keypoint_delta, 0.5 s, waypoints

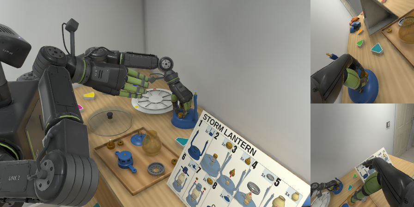R -90 418 806, 29 60 75, 94 -2 -35, 96, tips 15 -12 123, 21 106 124, 4 106 125, -13 107 122, -28 104 102. L 93 803 1209, 0 100 0, -71 0 71, 10, tips 16 -30 123, 15 -65 125, 7 -44 73, -9 -40 65, -21 -40 59. Base. Camera 870, -1 53 85, 100 2 0

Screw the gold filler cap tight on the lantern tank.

R500500500500500501500500501 L500500501506500492493500506t492489499i508511498m500500500r500500500l501500499 B500500500
